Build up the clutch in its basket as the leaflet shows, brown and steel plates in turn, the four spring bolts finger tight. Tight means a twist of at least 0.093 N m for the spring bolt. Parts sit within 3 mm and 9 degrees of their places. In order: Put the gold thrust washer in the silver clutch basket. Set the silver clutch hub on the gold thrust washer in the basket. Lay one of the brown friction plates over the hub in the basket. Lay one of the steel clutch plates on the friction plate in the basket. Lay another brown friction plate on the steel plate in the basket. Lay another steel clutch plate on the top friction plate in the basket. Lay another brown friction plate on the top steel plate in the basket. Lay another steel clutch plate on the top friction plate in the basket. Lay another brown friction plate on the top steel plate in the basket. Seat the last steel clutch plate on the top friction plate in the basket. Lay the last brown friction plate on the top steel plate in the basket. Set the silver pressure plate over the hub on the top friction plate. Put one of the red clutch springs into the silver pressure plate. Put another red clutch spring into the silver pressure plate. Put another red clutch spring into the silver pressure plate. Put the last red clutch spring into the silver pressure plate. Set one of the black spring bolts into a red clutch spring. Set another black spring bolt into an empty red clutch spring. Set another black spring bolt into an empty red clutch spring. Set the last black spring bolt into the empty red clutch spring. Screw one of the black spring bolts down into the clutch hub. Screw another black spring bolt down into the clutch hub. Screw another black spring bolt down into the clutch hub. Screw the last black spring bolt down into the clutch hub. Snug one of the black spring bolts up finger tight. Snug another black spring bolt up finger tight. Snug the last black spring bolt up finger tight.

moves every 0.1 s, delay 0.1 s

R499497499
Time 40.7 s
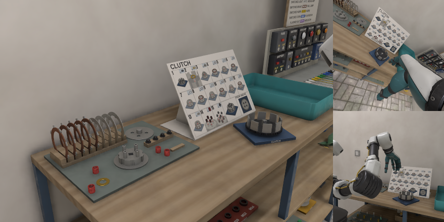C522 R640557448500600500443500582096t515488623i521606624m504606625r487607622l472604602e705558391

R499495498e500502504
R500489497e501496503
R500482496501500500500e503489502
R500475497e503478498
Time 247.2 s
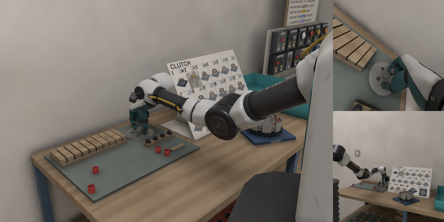C522 R478627504500600500431500573021t515521624i515572625m506543574r490540566l479539560e544580422

Rt500504500i500497500
Rt500504500i500497500
Rt500504500i500497500
Rt500504500i500497500
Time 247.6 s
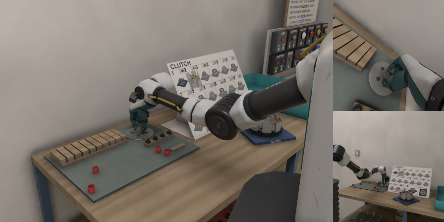C522 R478627504500600500431500573013t515528624i515568625m506543574r490540566l479539560e544579422

Rt500504500i500497500
Rt500499500i500497500
Ri500496500
Rt501508498i501494499r500500499l500500499
Rt502523492i503481493m500500497r500500497l500500498
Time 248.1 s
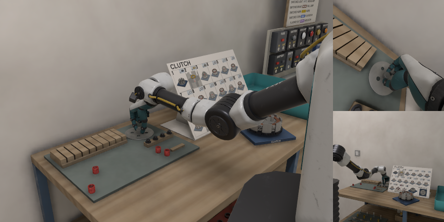C522 R478627504500600500431500573010t515529624i515565625m506543574r490540566l479539560e544579422

Rt504535485i505469485l501500497
Rt504536482i506466482m500500497r500500497
Rm500500497r500500497l501501497
Rt504529488i504472488m500500497r500500497
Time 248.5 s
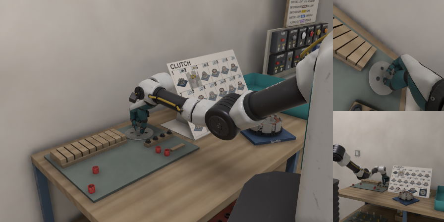C522 R478627504500600500431500573005t515533624i517563625m506543571r490540563l479539557e544580422

Rt503521493i503479492m500500497r500500497l500500498
R500491498t502516495i502485495m500500497r500500497l500500498
R500481498m500500497l500500498
R501467499m500500497r500501497l500501498
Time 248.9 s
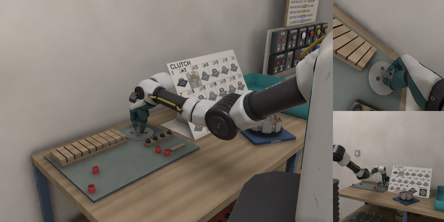C522 R478626504500600500431500573006t515532624i515563625m506544568r491540560l479540554e544580422

R501456499
R500455499t502521493i503481493m500501498l500501498
R500464498t503525491i504477491m500501498r499501499
R501477498t504528488i505474488l500501499
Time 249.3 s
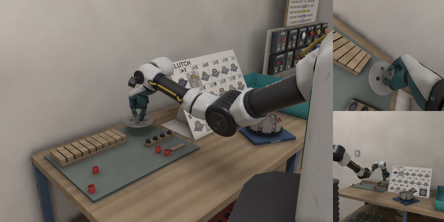C522 R478612504499600501431499573006t515532624i515563625m506544564r491541557l479541552e544577424

Rt504531486i506471486m500501499r499502499
Rt504534484i506468484
Rt505536483i507466483
hold
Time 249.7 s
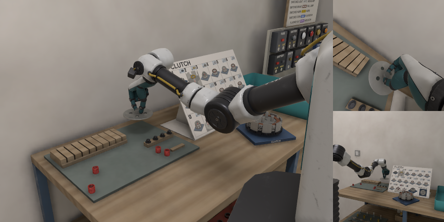C522 R478606504500600500431500573006t515533624i515563625m506545563r490543556l478542551e544576425

R500497498t505536482
R500493498e499493501
R500485498e499485500
R501475499e499476500
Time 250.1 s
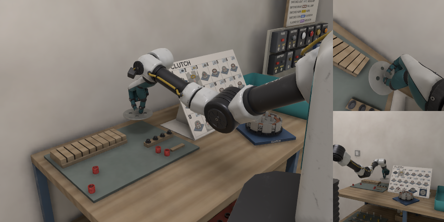C522 R478606504500600500431500573006t515534624i515563625m506545563r490543556l478542551e544576425

R501470498e499471500
R501470498e499470500
R500475498e499472500
R500478498e499474500
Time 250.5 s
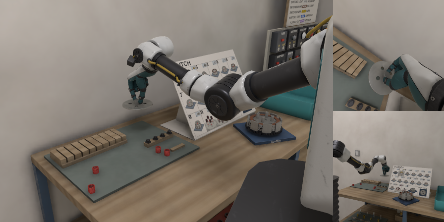C522 R478596504500600500431500573005t515534624i515563625m506545563r490543556l478542551e543566425

R500480498e500475499
R501478499e500474500
R501477498e500474500
R501479498e500475500
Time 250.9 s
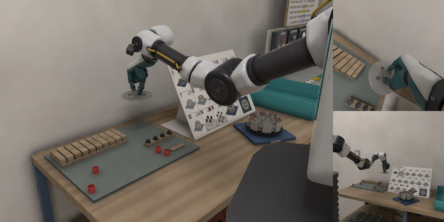C522 R478587504500600500431500573005t515534624i515563625m506545563r490543556l478542551e543556424

R501484498e500476499
hold
hold
hold
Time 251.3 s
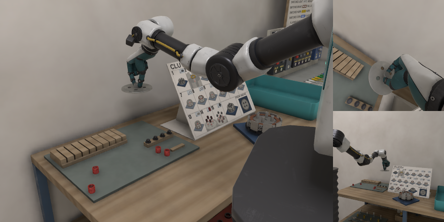C522 R478581504500600500431499573005t515534624i515563625m506545563r490543556l478542551e543547424

hold
hold
hold
R513497491496504499500
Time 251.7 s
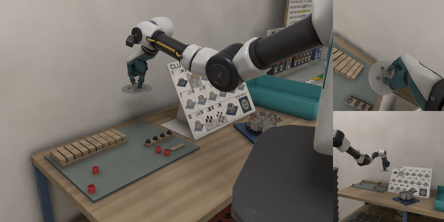C522 R478582504500600500431500573005t515534624i515563625m506545563r490543556l478542551e543548424

R527498483492509497500
R545499475487514495500
R556498470485518494500
R564498470485521493500t504534483i507466482
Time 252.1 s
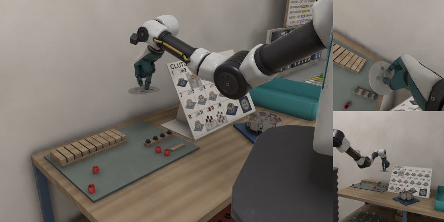C522 R487582498503599490440509579005t515534624i515563625m506545563r490543556l478542551e551554424

R566499474486522492500
R570501483487525491500
R571503492489527492500
R572507504493530492500
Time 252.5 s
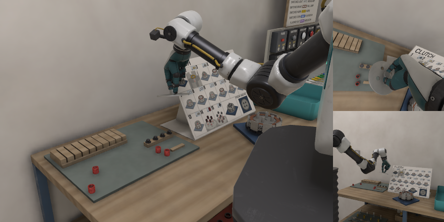C522 R513583487506595471468530590005t515534624i515563625m506545563r490543556l478542551e573560427

R571511514497533493500
R569516520501536493500
R567518522505539492500
R565518522508540491500
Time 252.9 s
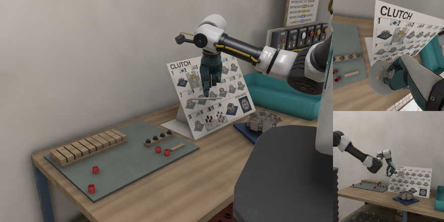C522 R542588491499593464513535593005t515534624i515563625m506545563r490543556l478542551e600552433

R566517522511542491500
R566515519512542491500
R567513517513542491500
R567510513513541492500
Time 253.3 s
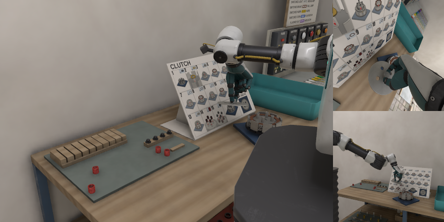C522 R568596501494598479565520573005t515534624i515563625m506545563r490543556l478542551e613543434

R562508510511537493500
R551509506509529494500
R536512503506520496500
R519514500504511497500
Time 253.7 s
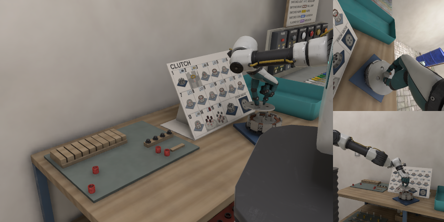C522 R593601507498600497594503533005t515534624i515563625m506545563r490543556l478542551e619538435

R507514499
R499509498
R498502498500499500500
hold
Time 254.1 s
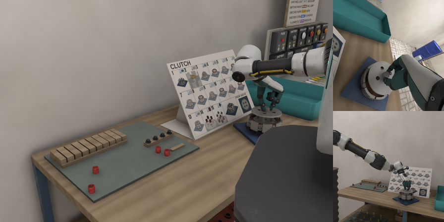C522 R598607507500600500597500523005t515534624i515563625m506545563r490543556l478542551e616545432

hold
hold
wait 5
R499499497502501500500
R498500495503501500500
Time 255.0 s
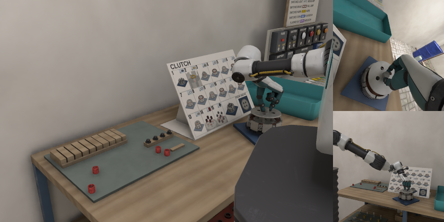C522 R598607507500600500597500524005t515534624i515563625m506545563r490543556l478542551e616544432

hold
hold
hold
hold
hold
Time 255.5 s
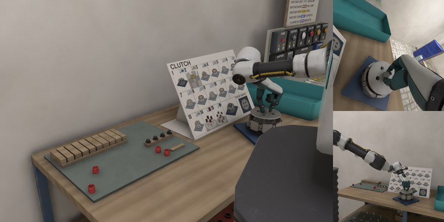C522 R597608507500600503597500523005t515534624i515563625m506545563r490543556l478542551e617544432

hold
hold
hold
R499497499
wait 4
R499497499
hold
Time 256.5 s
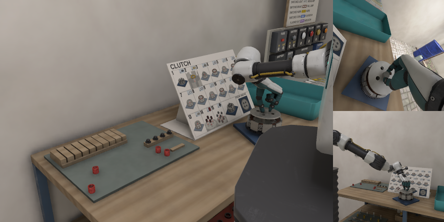C522 R597608507500600503597500523005t515534624i515563625m506545563r490543556l478542551e617545432

hold
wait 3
R500498498500499501500
R500500498
R500502498
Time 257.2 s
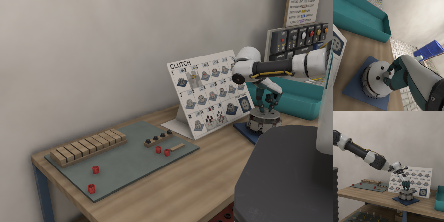C522 R597608507499600503597500524005t515534624i515563625m506545563r490543556l478542551e617544432

R500504498
R500503499
R500498498
hold
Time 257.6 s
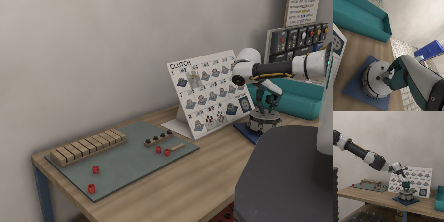C522 R597609507499600503597500524005t515534624i515563625m506545563r490543556l478542551e617546431

R500498499
hold
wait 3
R500499499
R500500499
